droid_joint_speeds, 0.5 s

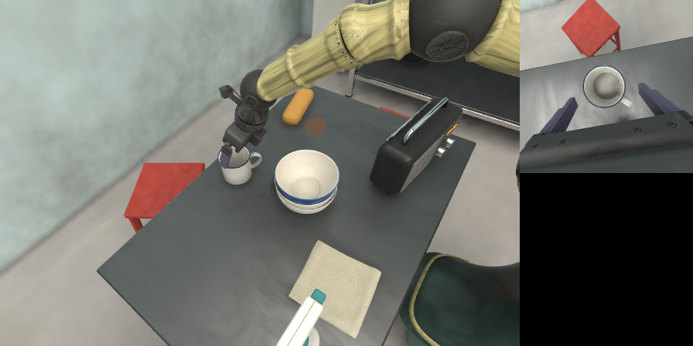R joints -29 67 -17 64 15 29 10, 735 229 114, 38 2 -93, 5 -100 0, 110. Torso joints 681. Camera 331 593 668, 43 -46 -77, -79 -61 -8

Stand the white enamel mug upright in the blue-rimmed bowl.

[0.04, 0.22, 0.01, -0.25, 0.00, 0.03, 0.03, 0.00, 0.000]
